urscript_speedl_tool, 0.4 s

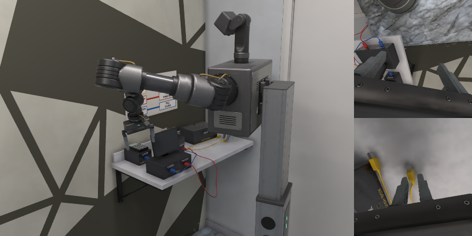R 309 751 2163, -18 97 18, 70 26 -67, 20. L -179 518 1446, 7 97 23, -91 15 -39, 110. Base. Camera 784, -1 27 96, 100 3 0

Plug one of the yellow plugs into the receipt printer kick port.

speedl(in_tool([0.000, 0.000, 0.010, 0.00, 0.00, 0.00]), a=5) # right
rq_move(208) # right
speedl(in_tool([0.000, 0.000, 0.000, 0.00, 0.00, 0.00]), a=5) # left
rq_move(0) # left
set_base([0.000, 0.000, 0.000])
